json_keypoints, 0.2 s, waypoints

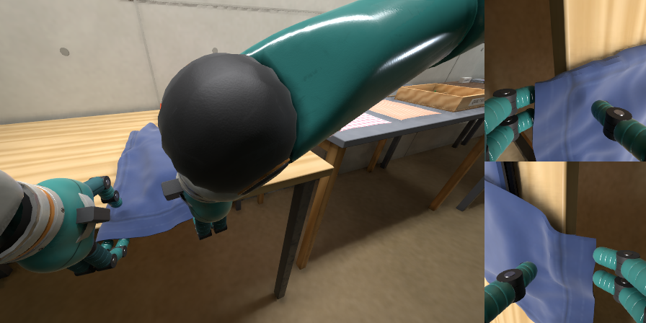R 434 -41 46, 64 7 -77, -76 -8 -64, 50, tips 0 -34 145, 12 33 146, -12 33 146. L 445 95 27, 64 -7 -77, 76 -8 64, 46, tips 0 32 145, 12 -31 146, -12 -31 147. Base. Head -20 32. Camera 192 -31 263, 80 -29 -53, -34 -94 0
{"right": {"points": [357.7, -48.8, 137.8, 460.8, -37.9, 68.1, 407.7, -43.3, 23.5], "thumb": [0.0, -33.9, 145.5], "index": [11.5, 32.8, 146.5], "middle": [-11.5, 32.8, 146.4]}, "left": {"points": [368.0, 103.1, 119.1, 469.8, 92.6, 48.3, 419.6, 97.9, 6.0], "thumb": [0.0, 32.1, 145.4], "index": [11.5, -30.8, 146.4], "middle": [-11.5, -30.9, 146.7]}, "base": [0.0, 0.0, 0.000], "head": [-0.349, 0.559]}

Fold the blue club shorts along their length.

{"right": {"points": [348.8, -49.9, 134.8, 452.0, -38.9, 65.2, 398.8, -44.4, 20.4], "thumb": [0.0, -34.0, 145.4], "index": [11.5, 32.7, 146.4], "middle": [-11.5, 32.9, 146.3]}, "left": {"points": [355.3, 103.4, 122.1, 457.1, 92.9, 51.3, 407.0, 98.3, 9.0], "thumb": [0.0, 32.7, 145.0], "index": [11.5, -31.6, 146.8], "middle": [-11.5, -31.7, 146.2]}, "base": [0.1, 0.0, 0.000]}
